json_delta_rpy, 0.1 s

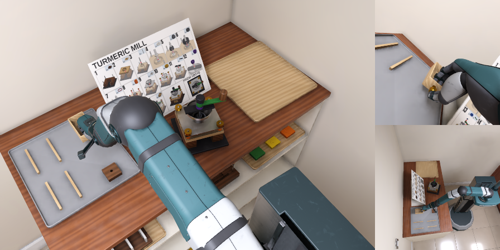R 138 -709 81, 2 -26 -97, 9 -96 26, 20, tips 15 29 124, 24 64 125, 6 65 125. Base. Camera 218 72 1029, -32 -53 -78, -85 53 -1

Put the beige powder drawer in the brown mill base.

{"arm": {"position": {"x": -0.8, "y": 0.9, "z": -0.3}, "grip": 0.05}}
